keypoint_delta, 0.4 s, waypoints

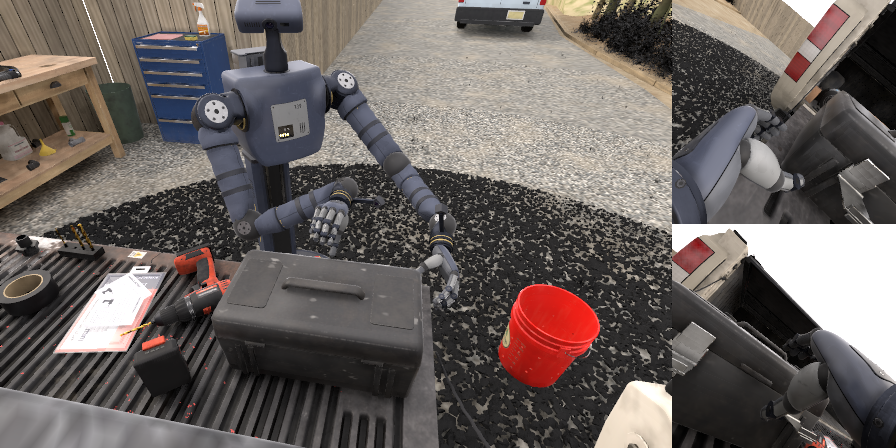R -11 538 629, -23 57 -79, -10 -82 -56, 89, tips 15 -5 125, 21 99 126, 4 99 125, -13 99 121, -27 98 106. L 213 623 566, -75 30 -59, -62 0 79, 69, tips 15 -5 125, 21 -89 126, 4 -89 125, -12 -90 122, -27 -92 108. Camera 702, 0 60 80, 100 0 0

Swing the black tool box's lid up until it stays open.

R500505497497500501498500500t500500500i500499500m500501500r500499500l500501499 L500501499497500503502500496t500500500i500500500m500500500r500500500l500500500
